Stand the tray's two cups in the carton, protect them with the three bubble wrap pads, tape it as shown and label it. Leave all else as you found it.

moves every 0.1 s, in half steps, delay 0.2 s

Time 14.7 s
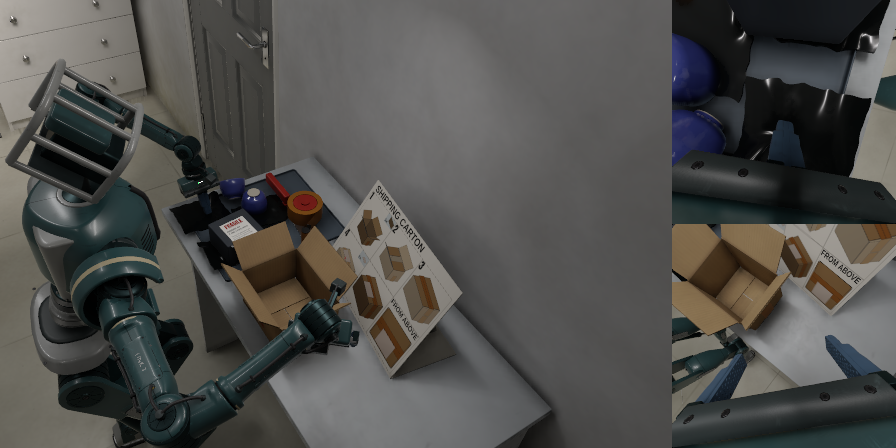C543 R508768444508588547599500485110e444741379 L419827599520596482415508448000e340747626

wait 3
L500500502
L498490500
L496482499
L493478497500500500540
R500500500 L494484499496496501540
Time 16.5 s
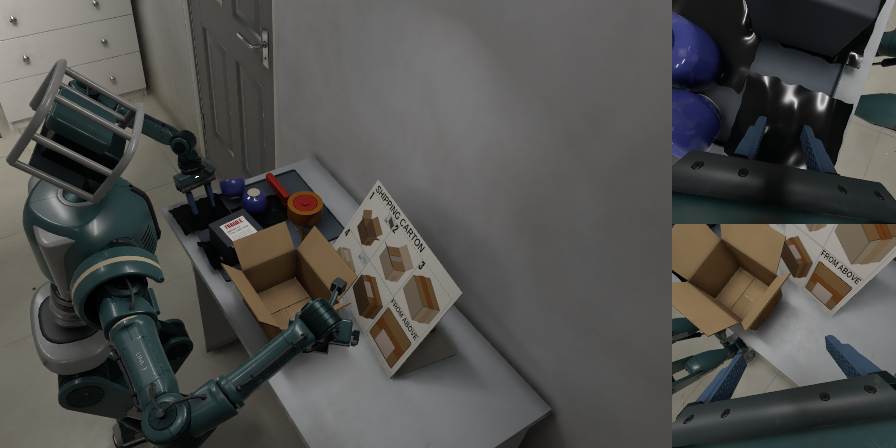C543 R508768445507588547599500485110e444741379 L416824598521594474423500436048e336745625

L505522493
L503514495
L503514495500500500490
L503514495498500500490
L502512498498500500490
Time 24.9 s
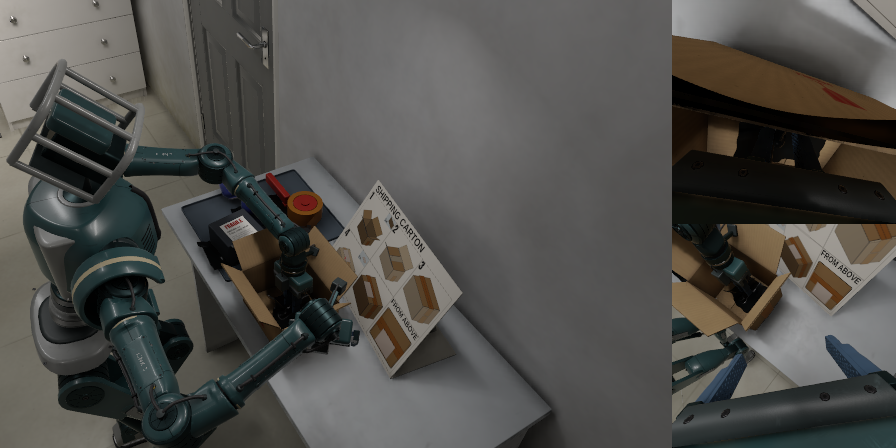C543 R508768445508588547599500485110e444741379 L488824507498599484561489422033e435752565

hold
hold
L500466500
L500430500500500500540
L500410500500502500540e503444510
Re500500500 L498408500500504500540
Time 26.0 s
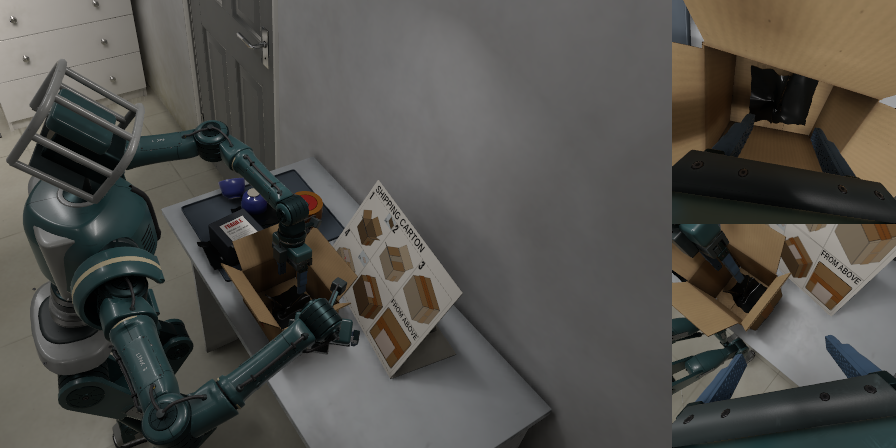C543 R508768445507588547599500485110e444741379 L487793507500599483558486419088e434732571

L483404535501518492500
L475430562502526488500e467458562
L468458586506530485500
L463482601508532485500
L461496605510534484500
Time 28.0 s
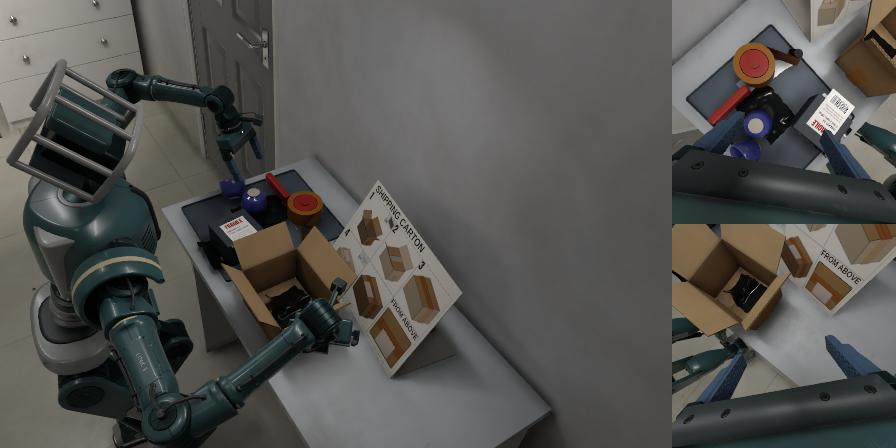C543 R508768445507588547599500485110e444741379 L452782597534592482454500411106e360740629

L476560566499518496500
L484540543499512496500
L491518520500506498500
L497504507
hold
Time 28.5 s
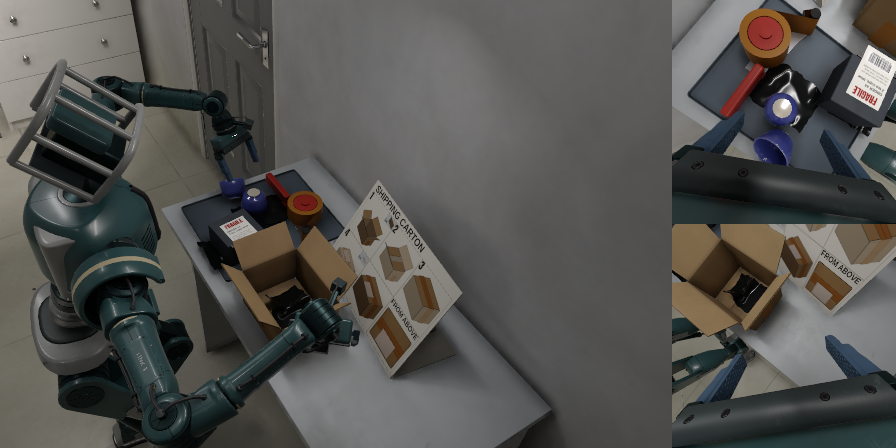C543 R508768445507588547599500485110e444741379 L446797613534591475441500419106e352744628

hold
hold
L511536492
L522570485e529510502
L526586482e533514501
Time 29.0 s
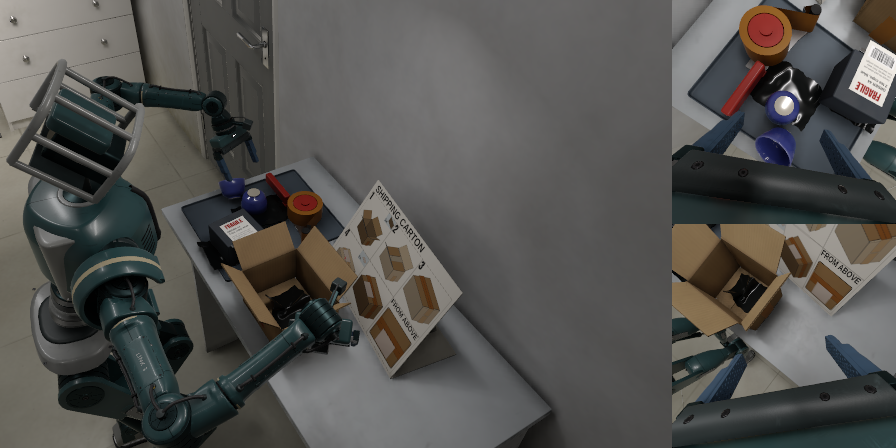C543 R508768444508588547599500485110e444741379 L446800613534591475441500419106e353745628

L524578484e536518501
L520564487
L519550489
L517544489
L513542490
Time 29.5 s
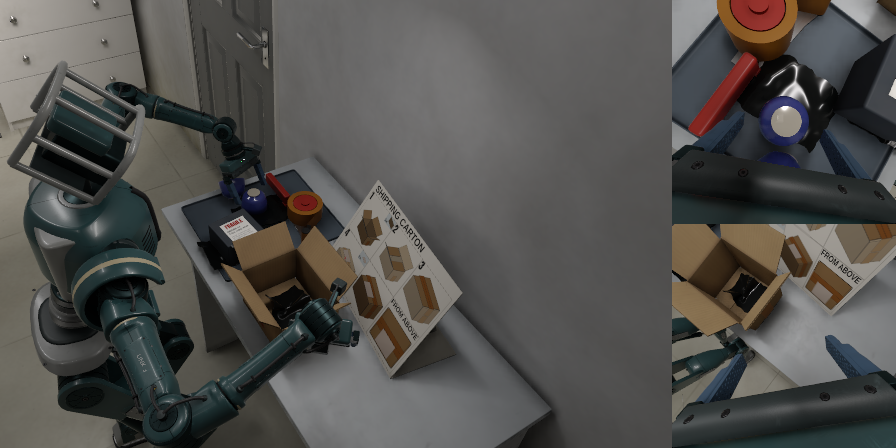C543 R508768444507588547599500485110e445742379 L453819609534591475441500419106e362749628

L509526493
hold
hold
L498500500500500500493
hold
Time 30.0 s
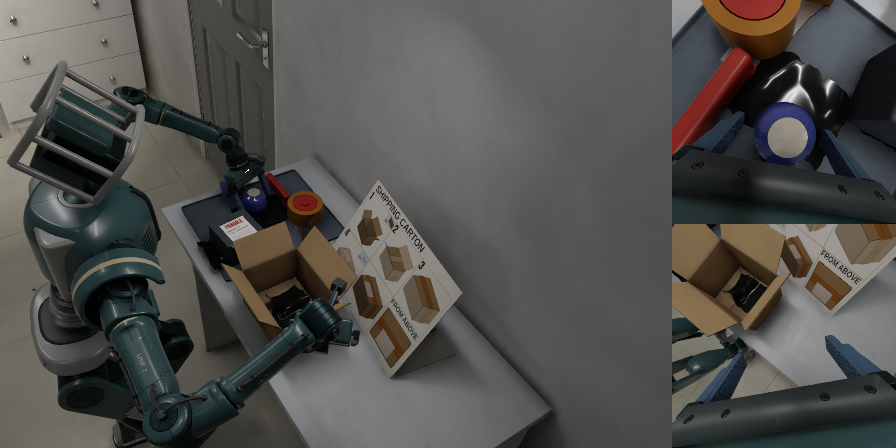C543 R508768445507588547599500485110e445742379 L454824607534591475441500419106e365751628

L500500500
L500500500500500500493
hold
L500500500500500500493
hold
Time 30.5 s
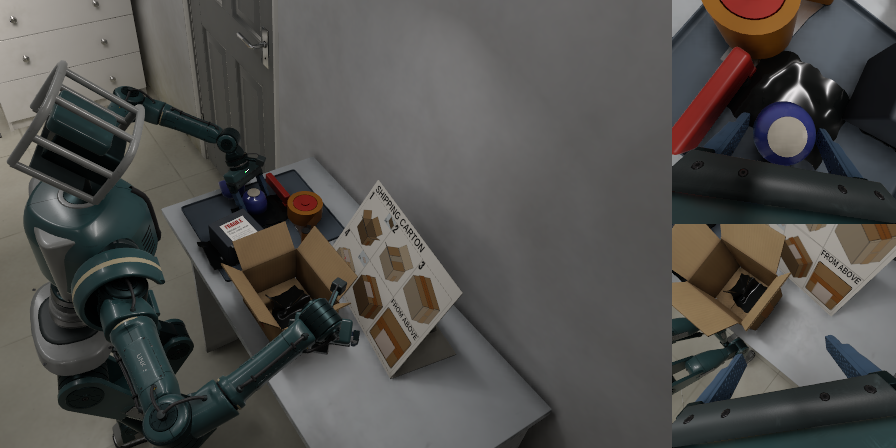C543 R508768445507588547599500485110e445742379 L454824607534591475441500419092e365751628

L500500500500500500493
hold
L500500500500500500493
hold
hold
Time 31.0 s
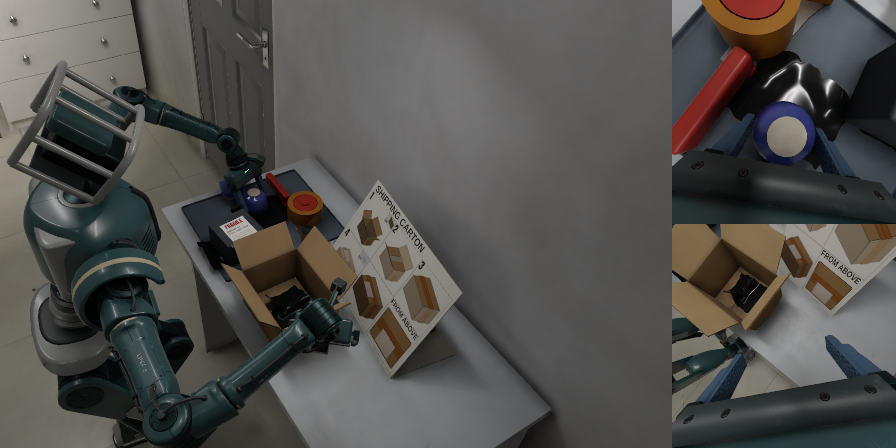C543 R508768445507588547599500485110e445742379 L454824607534591475441500419079e365751628

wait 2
L507466495
L510434488
L508412483
L497408478
L486402474e482466503
R499498506501504504496 L477398469
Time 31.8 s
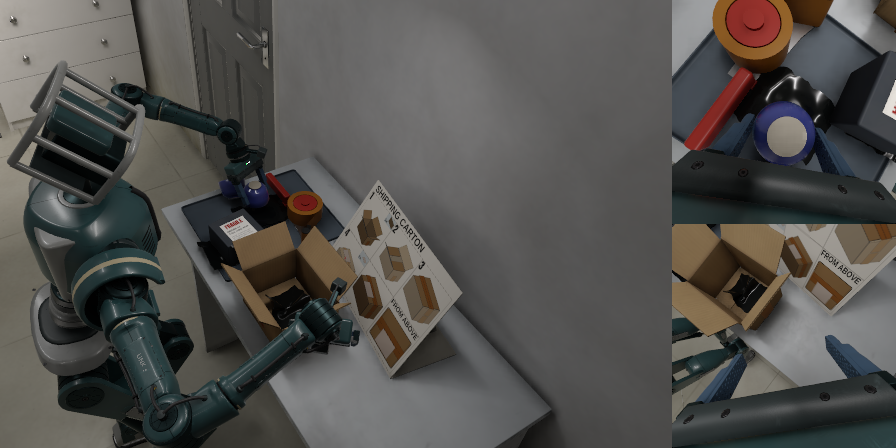C543 R508768445507588547599500485110e445742379 L456811605534591475441500419079e363747629

R491492532499520522500 L480398463492498501500
R481486564498538541500 L485398456484492504500
R478482580496548551500 L500404443469484507500
R476482581496550553500e564504549 L514408433453476509500
R476480581496550553500e556500548 L528420429443470511500
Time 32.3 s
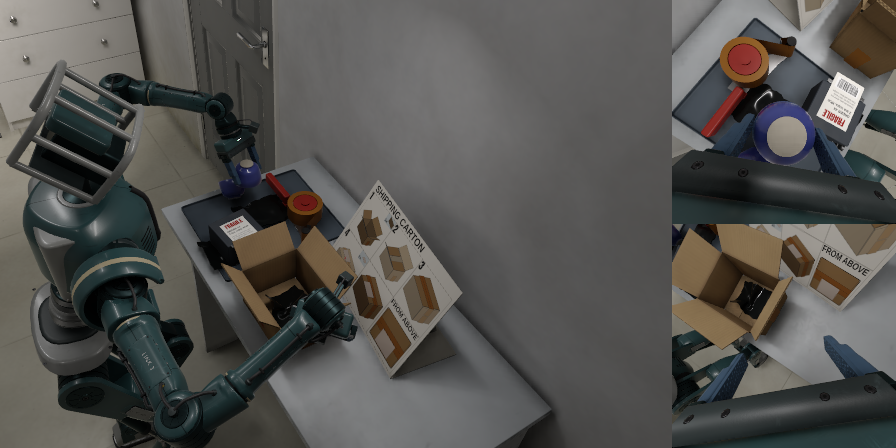C543 R505766454498589545592519466106e454743385 L451783595534589470445493417079e360740629

R476480581496550553500e552500549 L536434430439468511500
R476482582496550553500e546500548 L538448432437468512500
R478480584496550553500 L541450437437468512500
R478478582498550553500 L541452439437466512500
R478478582498550553500 L542454441437466512500
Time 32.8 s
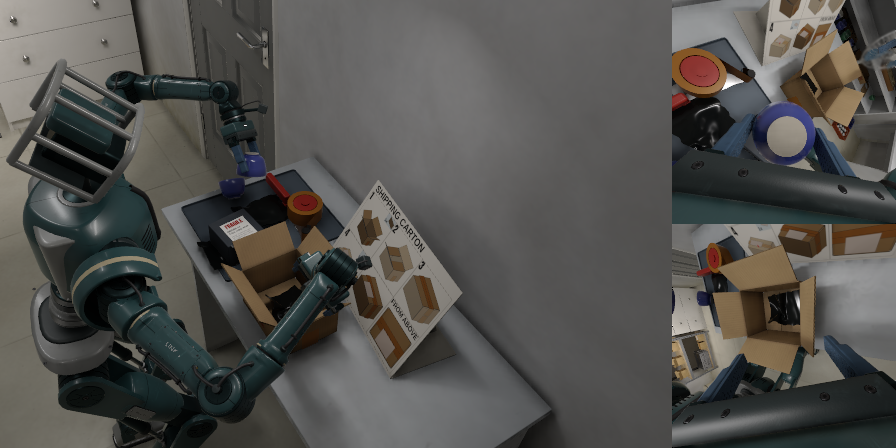C543 R499761475476585548549553431106e468743399 L460765576538567437472444422079e367740628

R480476582498550553500 L542452443437466512500
R480476584496550553500 L542452445437466512500e512510500
R480478584496550553500e519498530 L543454447437466512500e514512498
R482478582498550553500e512494525 L543454449439466511500e518528497
R482476584498550553500 L541456451441468511500e525534494
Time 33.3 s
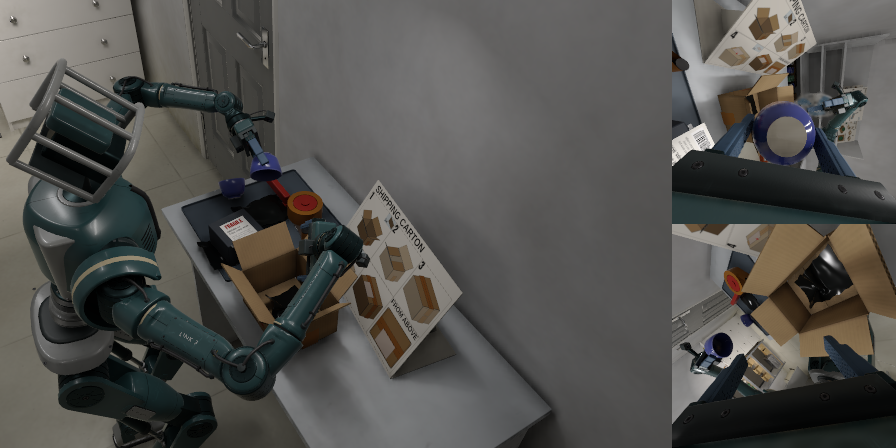C543 R493755498462571559484558420106e474744409 L471752561556531423500407463079e370744628

R484478583496550553500 L536462458447472510500e527522494
R486478583496550553500 L522474472464482505500e519508495
R484480581498550553500 L510488486484490500500e508504499
R486478579497548549500 L503494495e504500499
R488482571497544545500 L500498498500500500500
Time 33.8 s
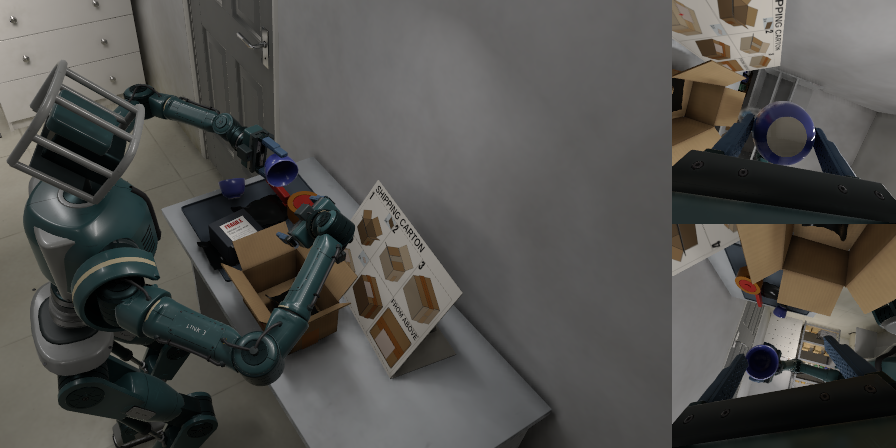C543 R489749521462554575427532440106e478742415 L480742551572503430512401508079e376748627

R493486546499530531500 L500498500
R495494521500514514500
R501498506
hold
hold
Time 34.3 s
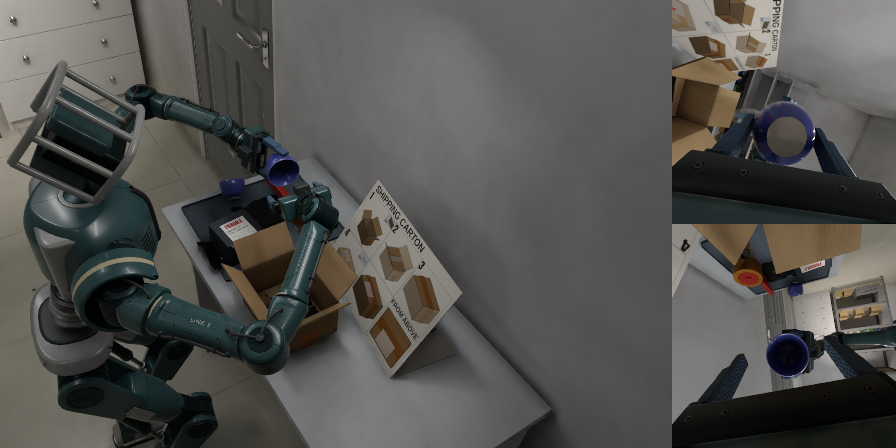C543 R486745533470546584408508462106e479741419 L481742551572502431511401509079e376748627

hold
hold
hold
R500500498
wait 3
R489502524
R479502546
R474502556
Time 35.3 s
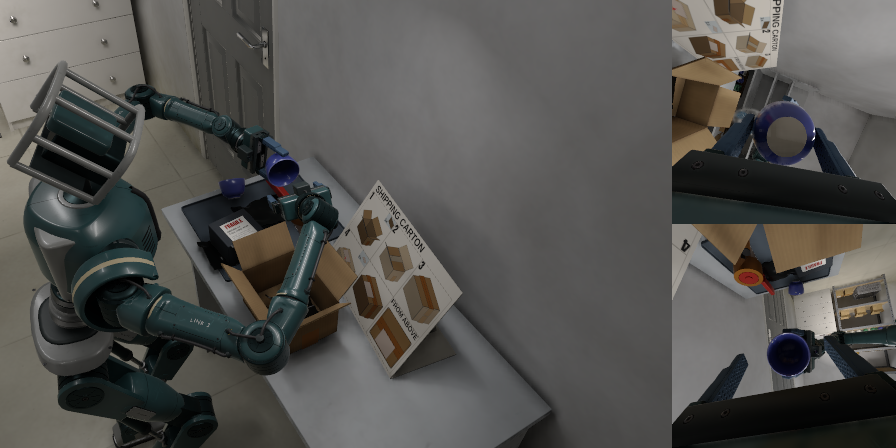C543 R486745534470546584408508462106e480741420 L481742551572503431511401508079e376748627

R476502554
R481500547
R484500541
R485502537500502500500
R487502532
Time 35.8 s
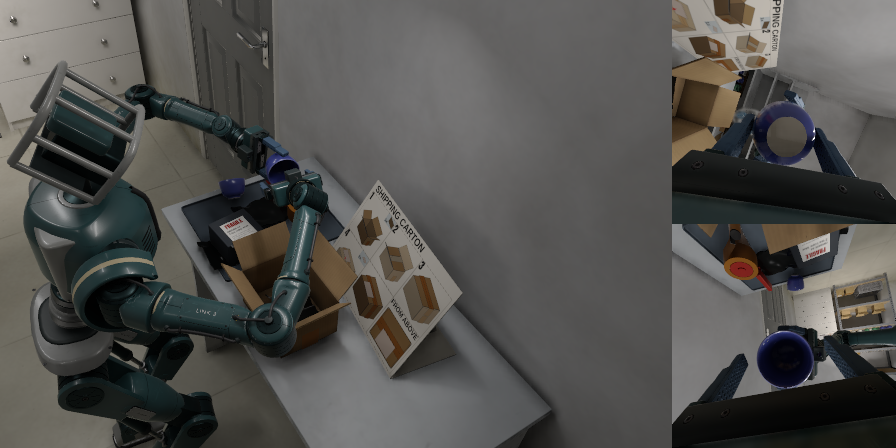C543 R480746547470546584408508462106e483740430 L481742551572502431511401508079e376748627

R491500520
R497500507
hold
R500500500500500500493
hold
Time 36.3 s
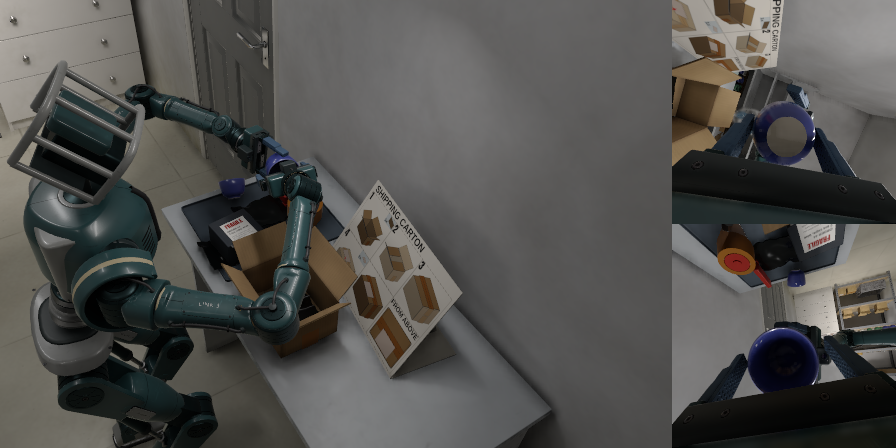C543 R478746553470546584408508463106e483739434 L481742551572502431511401508079e376748627

hold
R500500500500500500493
hold
R500500500500500500493
hold
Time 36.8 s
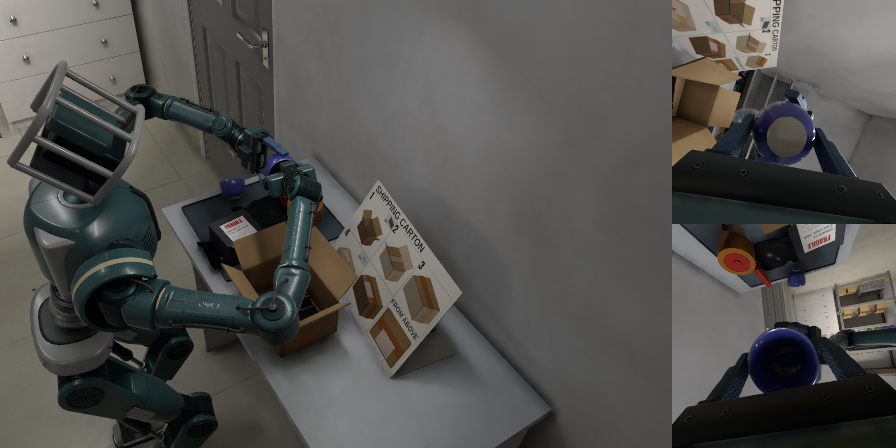C543 R478746553470546584408508463092e483739434 L481742551572502431511401508079e376748627

R498500498500498500493
hold
R498500500500500500500
hold
R498500500500500500493
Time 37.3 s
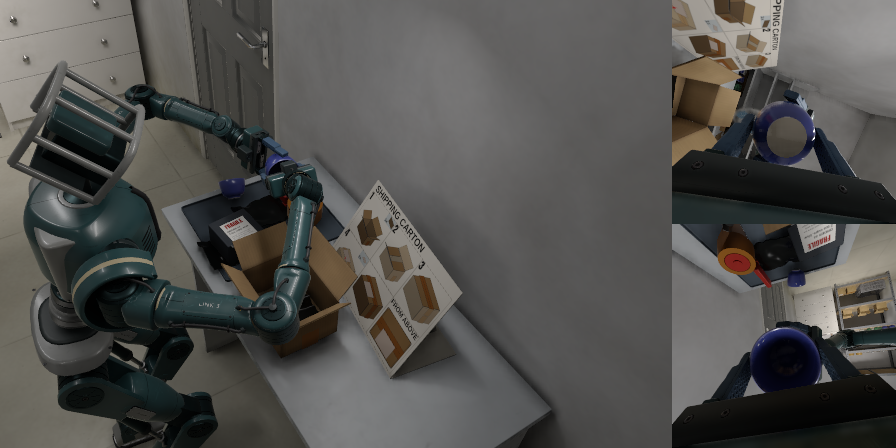C543 R478746553470546584408508463083e483739434 L480742551572503430512401508079e376748627

R498500498500500500504
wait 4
L502500502500498500525
hold
R498500500
hold
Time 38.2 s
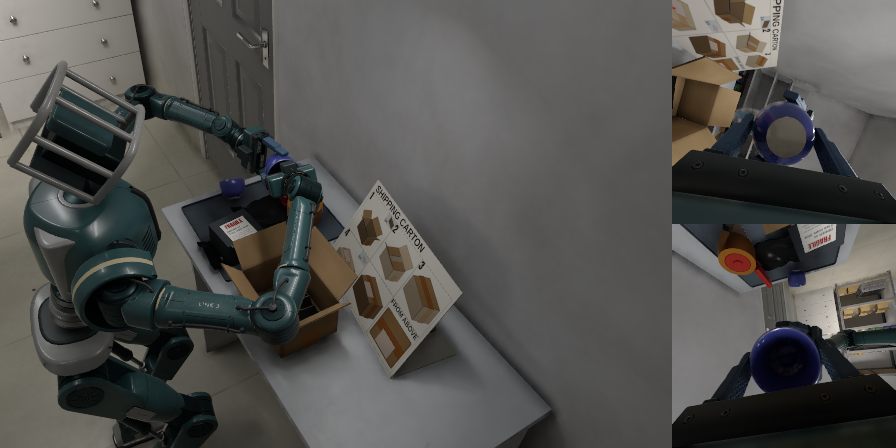C543 R478746553470546584407508463083e483739434 L480742551572503431511401508090e376748627

hold
hold
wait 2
R507500479499494494500 L482502543
R514502457496486486500 L464504584502504500493
R513510452491468469500 L454510598517516493500
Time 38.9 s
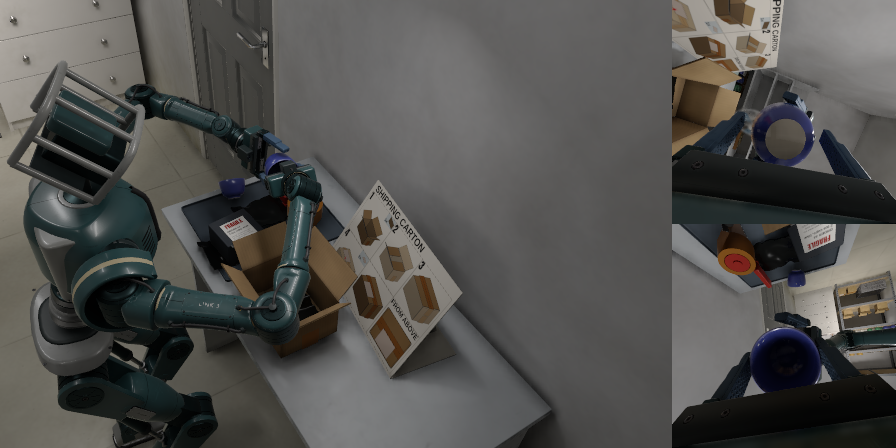C543 R479746551470547583408509461083e483739433 L479742554572503431512401508104e374750627

R508518456487450451500 L455516588536530484500e467536497
R504522459483440444500 L461524577547542479493e499522496
R503522463481438440500 L465528566553550478500
R503522463481438440500e501462532 L466526558557552475493
R505522463481440440500 L467530560559552475500
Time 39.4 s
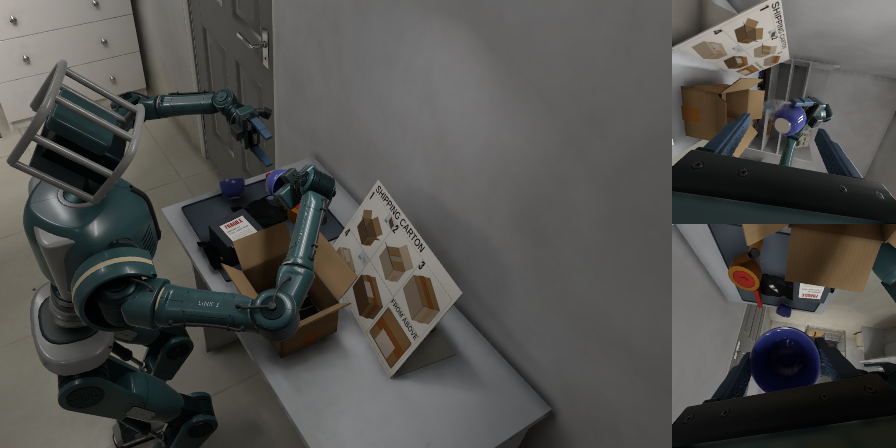C543 R481751540463570561443535425083e483736436 L468747576552519417496403475090e367756627

R506520463483438440500 L467536560559552477493
R509522464483438442500 L470542557559550477500
R511520466487436441500 L474550556559550477493e538476494
R509520466489434443500 L476560556559552477500e530474496
R509520468492434447500 L481574551559552477493e520482497
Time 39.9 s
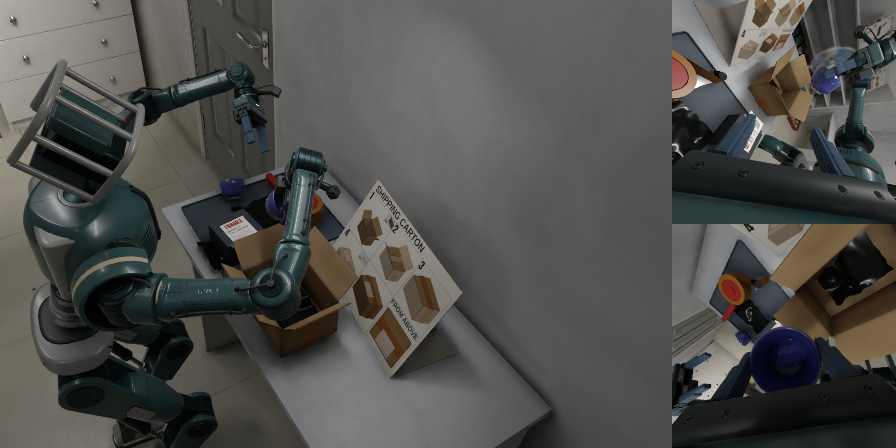C543 R483757530483593532515534407083e483728441 L460757591521556420456433441069e378752626

R508522471495430450500 L487590546559552477500
R504522473499426456500 L492600542559550477493
R500524476502424461500e496512460 L496606539557548477500
R497528478507420469500e495520454 L497606535553546478494
R493532481509418478500e495530450 L499594531548540481500
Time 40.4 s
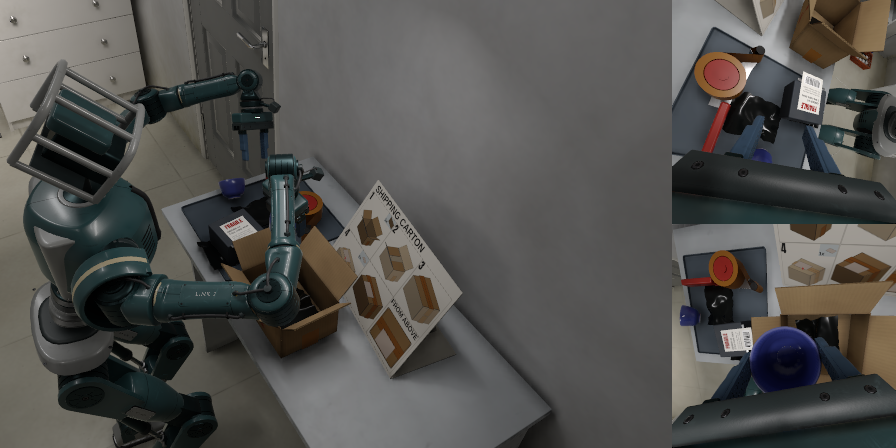C543 R485763522508596527579510440083e482729434 L456782604507589454418479447055e380752625

R487534482510416488500 L499562520532528487500
R483534484513416494500 L500530510515514494500
R483532484514418496500 L501510504506504497500
R485530484512426496500
R490520489508450499500
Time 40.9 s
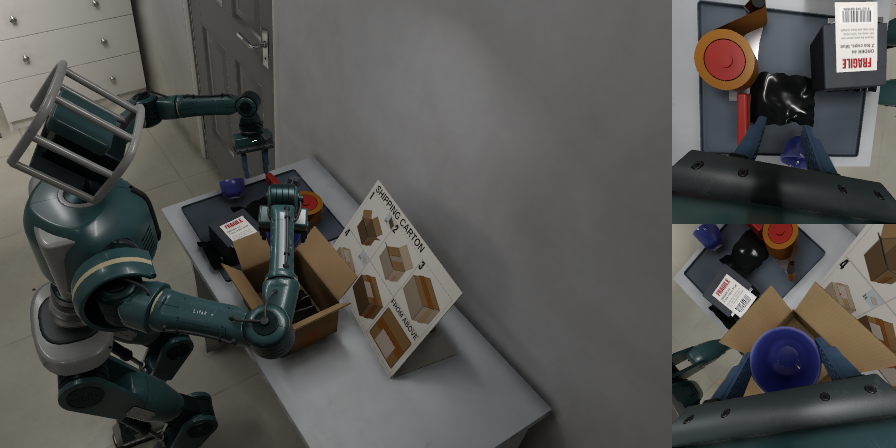C543 R481772517493592540599501513083e481740423 L456797609509597476407499463048e377754626

R493508497502476500500
R498502500500492498500
R498500500
hold
hold
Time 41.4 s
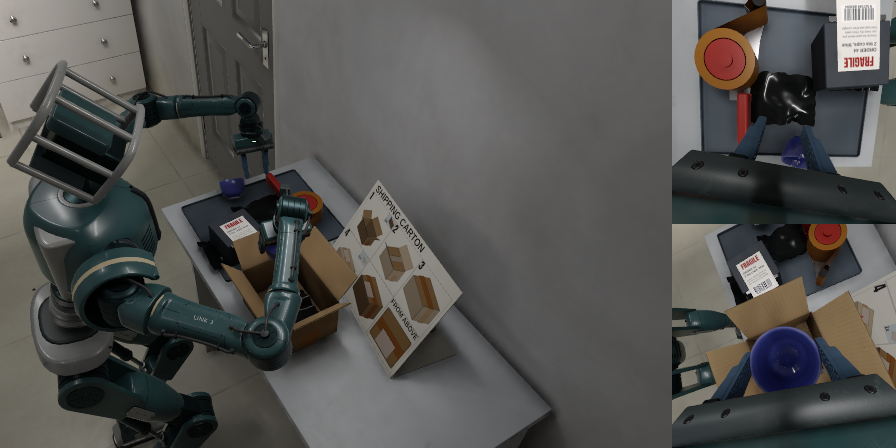C543 R480775516485590540593499536083e480743422 L456797609509597476407499463048e377754626

R500542502
R499584504500500502500e497528492
R496604503e495538491
R498598500
R498588500
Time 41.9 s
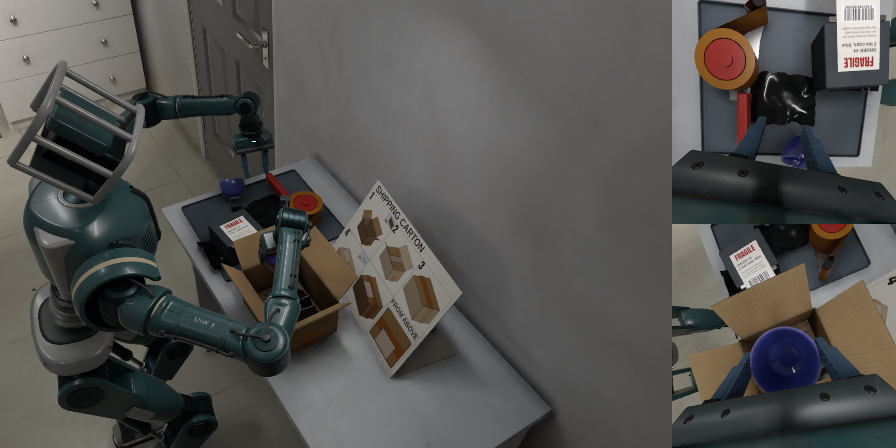C543 R479789517484590540593500536083e480748421 L456796609509597476407499463048e377754626

R498576502
R498566502
R498562500
R498552502
R498544502
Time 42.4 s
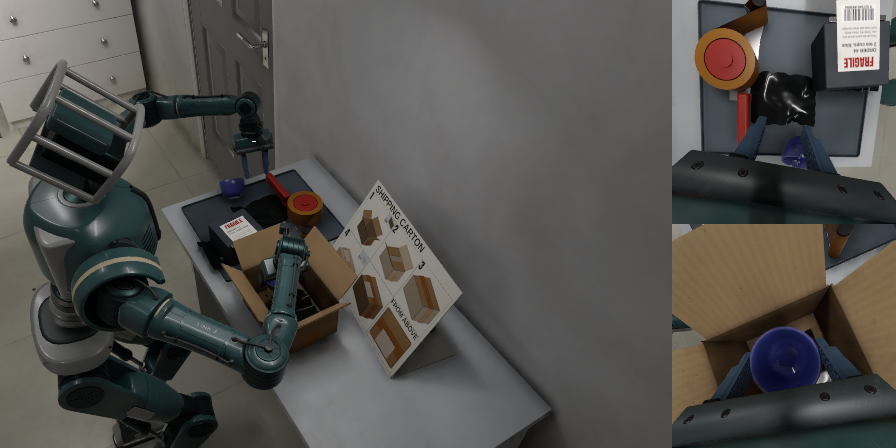C543 R479810517484590540593500536083e478758420 L456797609509597476407499463048e377754626

R500536502
R500528500500500500521
R500514500
hold
hold
